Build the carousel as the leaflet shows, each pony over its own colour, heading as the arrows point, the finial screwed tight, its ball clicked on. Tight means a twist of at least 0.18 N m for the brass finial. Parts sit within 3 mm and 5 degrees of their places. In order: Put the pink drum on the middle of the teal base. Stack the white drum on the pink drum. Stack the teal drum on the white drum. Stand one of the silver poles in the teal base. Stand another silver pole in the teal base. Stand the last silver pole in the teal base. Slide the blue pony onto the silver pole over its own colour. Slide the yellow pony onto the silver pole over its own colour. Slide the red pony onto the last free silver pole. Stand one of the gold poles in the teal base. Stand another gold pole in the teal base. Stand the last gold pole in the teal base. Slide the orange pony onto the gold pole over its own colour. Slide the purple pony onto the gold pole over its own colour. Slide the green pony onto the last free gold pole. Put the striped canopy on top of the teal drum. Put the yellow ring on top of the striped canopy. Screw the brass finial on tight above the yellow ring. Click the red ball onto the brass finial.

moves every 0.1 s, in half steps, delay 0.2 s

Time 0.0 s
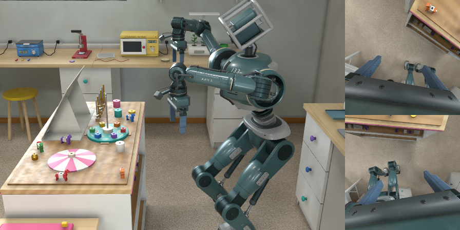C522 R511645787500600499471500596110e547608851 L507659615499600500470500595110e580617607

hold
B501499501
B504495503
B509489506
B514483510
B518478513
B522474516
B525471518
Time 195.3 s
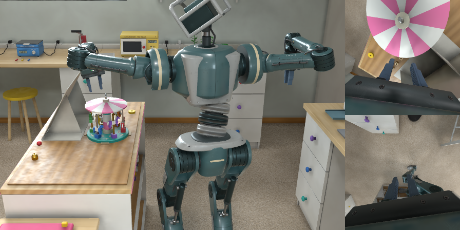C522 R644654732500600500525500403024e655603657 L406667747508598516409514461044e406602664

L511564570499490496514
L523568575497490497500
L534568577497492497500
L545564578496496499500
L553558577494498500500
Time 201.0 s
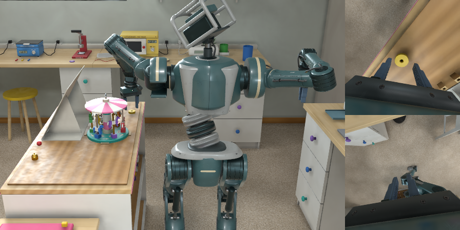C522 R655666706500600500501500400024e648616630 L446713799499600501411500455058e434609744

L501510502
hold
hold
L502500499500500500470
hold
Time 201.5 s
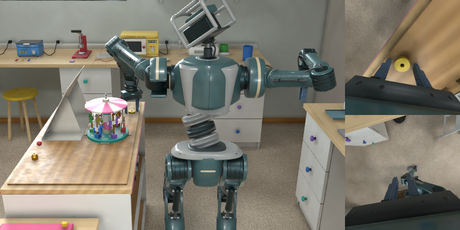C522 R654666706500600500501500400024e648616630 L446717799499600501411500455058e434611745

hold
hold
hold
hold
hold
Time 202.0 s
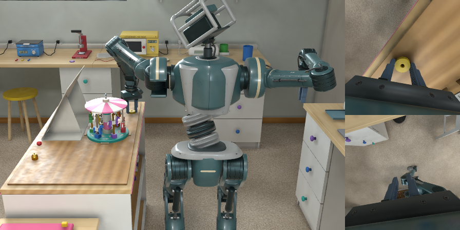C522 R654666706500600500501500400024e648616630 L446717799499600501411500455038e434611745

hold
L500484500
L499464498
L497438492
L494420483500498500500
L488410465
L482410450
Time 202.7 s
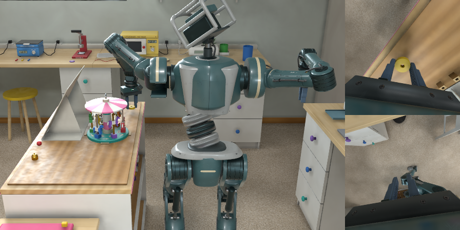C522 R654666706500600500501500400024e648616630 L446705797499600502411500454038e432603739

L478418436
L475428423497498499500
L472438414
L470446410498498501500
L470450408
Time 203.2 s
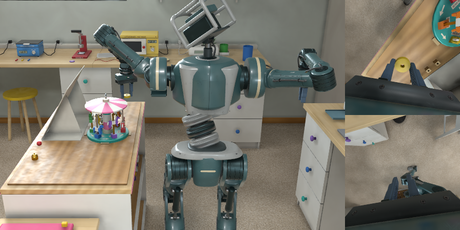C522 R654666706500600500501500400024e648616630 L440684780500600502412500453038e423591717

L471452405
L468454404497498499500
L468454404
L468454404
L468454404
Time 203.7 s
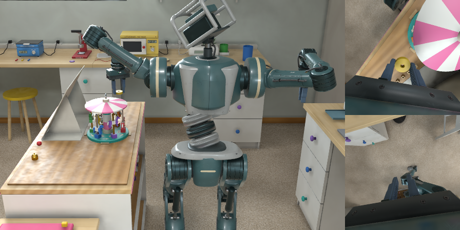C522 R654666706500600500501500400024e648616630 L431671753500600502412501452038e419587687

L468454404498498501500e532490390
L469458409e521518390
L472468421e510540404
L477478437e505546426
L484488456e504536450
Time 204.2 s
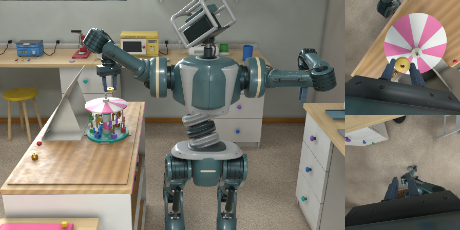C522 R654666706500600500501500400024e648615630 L424661731499600502413501451038e425589659

L489496471e501524471
L493502485498498501500e496518486
Le492516495
hold
hold
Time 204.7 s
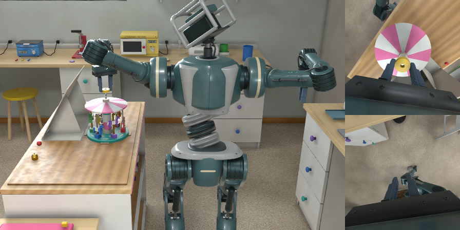C522 R654666706500600500501500400024e648615630 L422660725499600501413500450038e425596651

hold
L499508498497500499500
L499518498
L497522499
L500518500
L500520500
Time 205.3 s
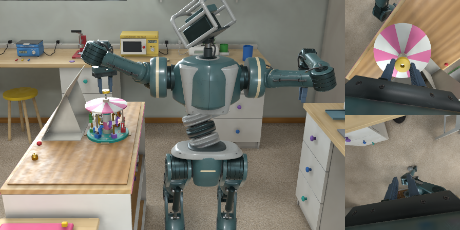C522 R654666706500600500501500400024e648615630 L422663725499600500413499450038e424596652

L500522500
L500522500
L500520500
L500516500
L500510500
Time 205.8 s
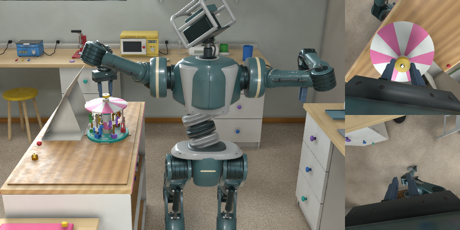C522 R654666706500600500501500400024e648615630 L422668725499600500413499450038e423597652

hold
hold
L500502500499500498514
L500498500
L500482500
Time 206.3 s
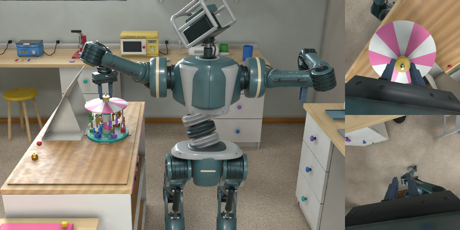C522 R655666706500600500501500400024e648615630 L422669725499600500413500450043e423597653

L499464498
L496454493501492502500
L491454482500484500500e518496477
L476466458500476500500e519522455
L463486434500472500500e518554434
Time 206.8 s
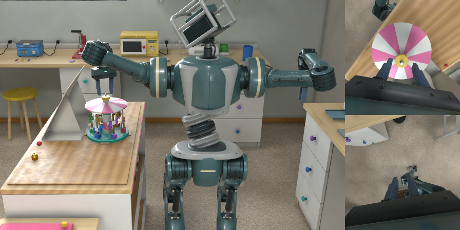C522 R654666706500600500501500400024e648616630 L421661724499600500416500445052e426596650

L452510417500468500500e521572425
L450530413500464500500e527576431
L449544414498464501500e535556440
L446548418498464501493e537538453
L445546428498468501500e523562462
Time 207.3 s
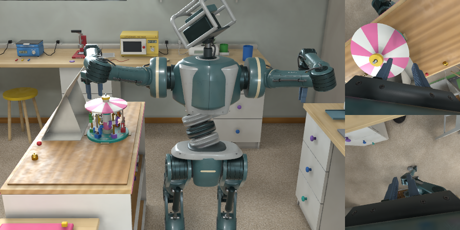C522 R654666706500600500501500400024e648616630 L409665704500600501436500423052e432612632

L448542436498470501500e508612471
Re501502502 L448540440498472501500e500654486
R500500500 L445540442499472503500e501670506
L440542446499470503500e499666532
L433546445498466501500e499620536
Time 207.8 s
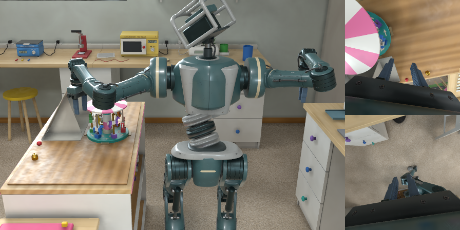C522 R655666706500600500501500400024e648616630 L394677685499600501462501408045e436642627

L425550445497464499500e497574533
L422552443498464501500e496520512
L417552446498464501500e491474496
L411550449499464503500e481444493
L410548455499464503500e471450506
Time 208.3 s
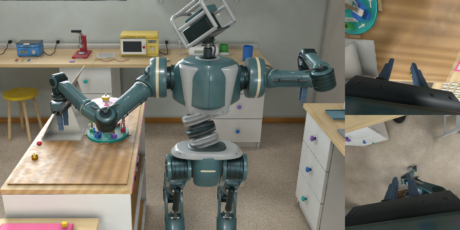C522 R655666706500600500501500400024e648616630 L376689672501600501490501401045e435657632

L411548457499464503500
L413548463499466503500
L424544470499470503500
L441538478499476506500
L460526485499484506500
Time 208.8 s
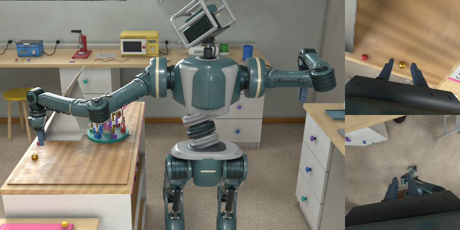C522 R654666706500600500501500400024e648616630 L355703662501600501520500402045e425651639

L476518492499490503500
L489510497
hold
hold
L497500499
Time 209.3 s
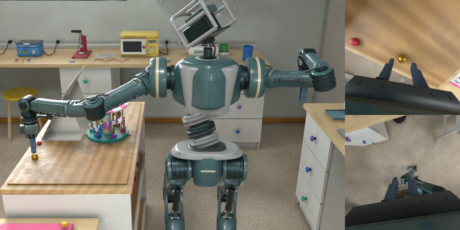C522 R655666706500600500501500400024e648616630 L349707660500600500529500404045e422651643

L499500498500498500500
L500500500
hold
hold
L500516500
L500532500
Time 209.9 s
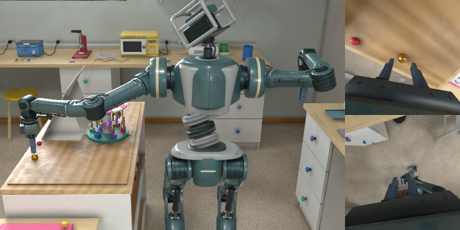C522 R655666706500600500501500400024e648616630 L349707660500600500529500404045e422651643

L500542500e507524507
L500540500501500502500
L500532500
L500522500
hold
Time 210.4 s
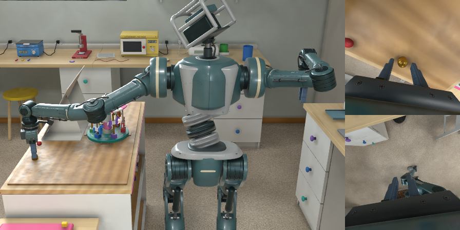C522 R655666706500600500501500400024e648616630 L349716660499600501530501404045e423655644

hold
hold
L500500500500498500470
hold
hold
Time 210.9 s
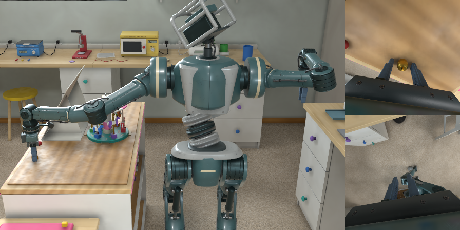C522 R655666706500600500501500400024e648616630 L349718660499600501530501405043e423656645

hold
hold
hold
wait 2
L500484500
L503464501
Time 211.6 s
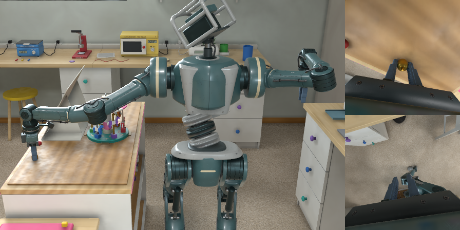C522 R655666706500600500501500400024e648616630 L349718660499600501530501405027e423656645

L509438504500496500500
L520420509500492500500
L536412515500490500500e519478467
L553414521500490500500e527490464
L567424528500490500500e533482458
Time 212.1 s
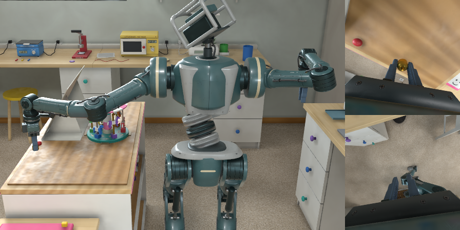C522 R655666706501600500501500400024e648616630 L354699662498600500535501406027e425650639

L578436534501490497500e534454453
L585448541501490497500e533454458
L590454545501490497500e530486472
L590460552501490497500e522538491
L586464554502490499500e511570510
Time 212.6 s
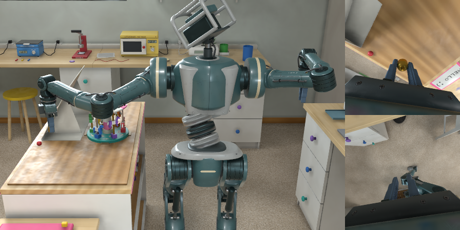C522 R655666706501600500501500400024e648616630 L373685671498600500543501410027e434644628

L582464559502490499500e502542511
L580462560501490497500e498482497
L578462567501490497500e493438488
L574462572502490499500e485418495
L568462578502490499500e476406508
